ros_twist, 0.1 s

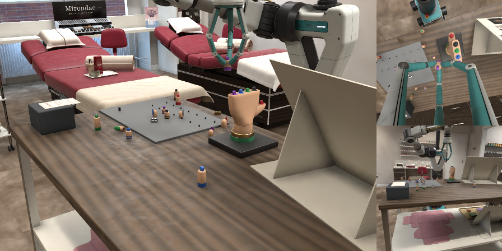R 421 -31 1087, 0 1 -100, 77 64 0, 12, tips 0 -15 197, 8 5 197, -11 7 197. Base. Camera 1196 757 1285, -59 -74 -33, -78 63 -2

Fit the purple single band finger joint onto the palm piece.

twist: {linear: {x: 0.058, y: 0.088, z: 0.005}, angular: {x: 0.01, y: -0.02, z: 0.55}}
gripper: {position: 0.023}
thumb: {thumb_x: 0.000, thumb_y: 0.000, thumb_z: 0.000}
index: {index_x: 0.000, index_y: 0.000, index_z: 0.000}
middle: {middle_x: 0.000, middle_y: 0.000, middle_z: 0.000}
cmd_vel: {linear: {x: 0.000, y: 0.000}, angular: {z: 0.00}}
